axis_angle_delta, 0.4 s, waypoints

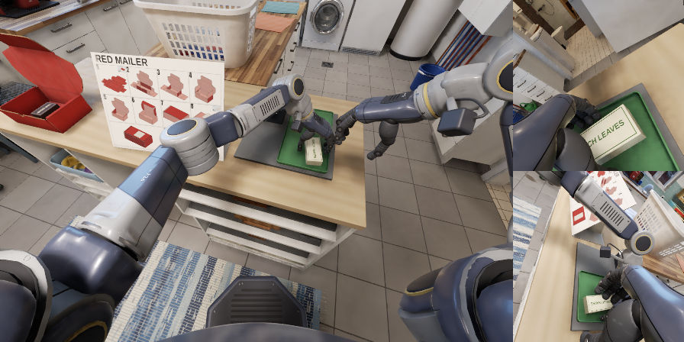R 399 -224 1112, 0 0 -100, 66 75 0, 57, tips 15 11 124, 21 83 125, 4 83 125, -13 83 122, -28 86 109. L 553 -198 933, 0 0 -100, 10 100 0, 74, tips 15 -2 125, 21 -91 126, 4 -91 126, -12 -92 122, -28 -93 108. Base. Head 0 54. Camera 107 -2 1427, 58 0 -81, 0 -100 0

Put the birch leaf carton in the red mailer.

right gripper: 7.8; thumb: 0.0 -1.1 0.0; index: 0.0 1.0 0.0; middle: 0.0 1.0 0.0; ring: 0.0 1.1 0.0; little: 0.1 0.7 -0.2
left position: 0.0 0.0 0.0; rotation: -0.36 0.27 0.89 0.1; gripper: 6.5; thumb: 0.0 -0.4 0.0; index: 0.0 0.4 0.0; middle: 0.0 0.5 0.0; ring: 0.0 0.5 0.0; little: 0.0 0.4 0.1
base: 0.0 0.0 0.0
